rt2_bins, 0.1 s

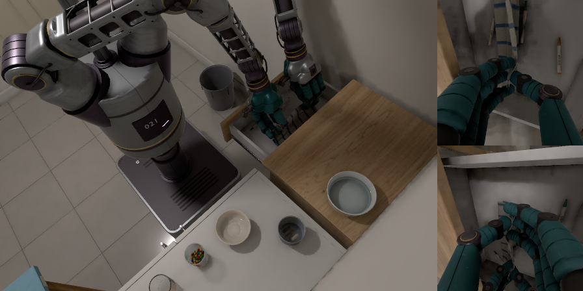R 437 390 81, 36 1 -93, -93 0 -36, 0, tips 0 -12 231, 37 -2 232, 0 16 236, -37 4 232. L 437 594 82, 36 0 -93, -93 0 -36, 0, tips 0 12 232, 37 -2 232, 0 -15 236, -37 0 232. Camera 924 -135 1220, -46 22 -86, 65 74 -15

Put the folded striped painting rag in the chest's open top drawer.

0 124 128 124 127 132 129 255 128 128 128 128 128 128 128 128 128 128 128 128 124 128 124 126 133 128 254 128 128 128 128 128 128 128 128 128 128 128 128
